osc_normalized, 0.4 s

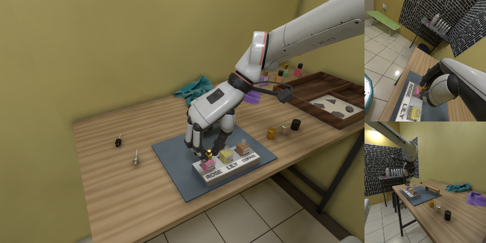R 484 105 95, 1 0 -100, 14 99 0, 11, tips 20 50 176, 33 84 178, 9 80 178, -15 61 79, -31 60 72. Camera 112 348 513, 75 -33 -58, -42 -91 -3

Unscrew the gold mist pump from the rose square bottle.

[0.001, 0.007, 0.011, 0.000, 0.001, 0.420, 1.00, 0.000, 0.000, 0.000, 0.000, 0.000, 0.000, 0.000, 0.000, 0.000, 0.000, 0.000, 0.000, 0.000, 0.000, 0.000]
